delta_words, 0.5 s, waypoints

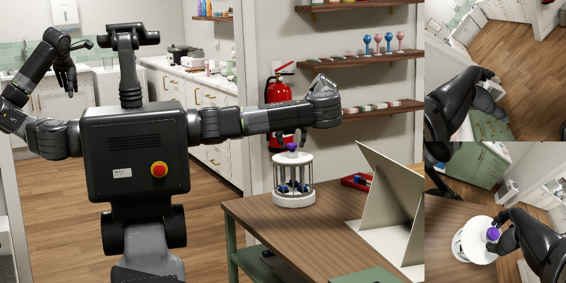R 241 528 1933, -1 100 1, -98 -2 18, 44, tips 15 17 125, 24 76 125, 7 77 125, -10 40 66, -21 39 60. L -522 315 2051, 0 100 0, 12 0 -99, 96, tips 15 12 123, 21 -106 124, 4 -106 125, -13 -107 122, -28 -104 102. Base. Camera 1625, -2 25 97, 100 7 0

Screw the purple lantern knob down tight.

R down 1 away 1 ccw 35 open 1t500500500i500500500m500501500r500500500l500500499 L left 1 down 1 away 2 B500500500
